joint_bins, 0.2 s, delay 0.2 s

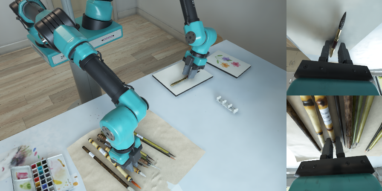R joints 2 73 46 -22 52 -3, 865 -290 771, 17 4 -98, -20 98 0, 12. L joints 1 56 84 -2 43 -96, 694 215 782, -4 -32 -95, 99 -12 0, 26. Camera 1169 -496 1445, -54 47 -70, 67 75 -1

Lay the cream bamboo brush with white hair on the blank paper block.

120 115 152 126 120 127 1 131 120 126 128 138 125 72
